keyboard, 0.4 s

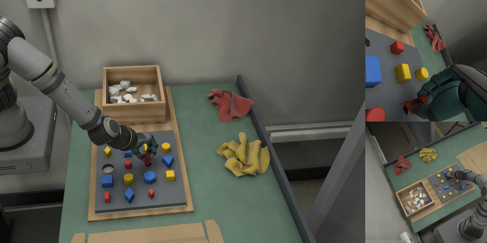R -71 820 738, 18 98 -3, 70 -10 70, 9, tips 13 28 104, 18 50 105, 4 49 105. Base. Camera 897, 3 67 74, 100 -5 0

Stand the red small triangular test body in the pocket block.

> d2 f8 w1 i1 q1 j1 x9
